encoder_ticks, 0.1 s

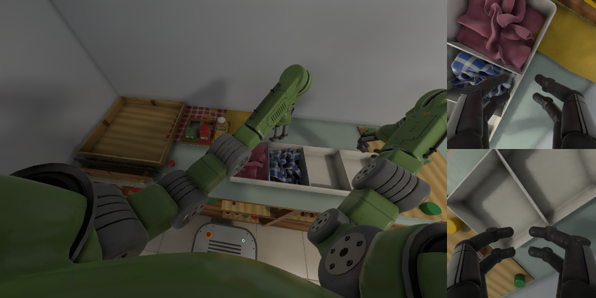R joints 38 30 65 14 127 139 34, 514 -541 132, 0 1 -100, 58 81 0, 22, tips 18 -19 130, 18 19 130, -18 18 131, -18 -18 130. L joints -36 46 31 38 114 154 -5, 555 -145 138, -1 2 -100, 91 41 0, 42, tips 19 29 146, 18 -29 146, -18 -28 147, -18 29 147. Torso joints 674. Base. Head 9 57. Camera 104 6 667, 53 8 -84, 15 -99 0
2485,2391,2784,2202,3494,3628,2436,22,18,-19,130,18,19,130,-18,18,131,-18,-18,130,1639,2567,2397,2484,3344,3804,1988,42,19,29,146,18,-29,146,-18,-28,147,-18,29,147,674,0,0,2048,2147,2701

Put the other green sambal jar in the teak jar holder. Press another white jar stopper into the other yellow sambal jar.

2483,2386,2788,2205,3492,3627,2439,22,18,-18,130,18,19,130,-18,18,131,-18,-17,130,1608,2679,2225,2509,3437,3703,2134,42,19,29,146,18,-29,147,-18,-28,147,-18,29,147,674,0,0,2048,2148,2700
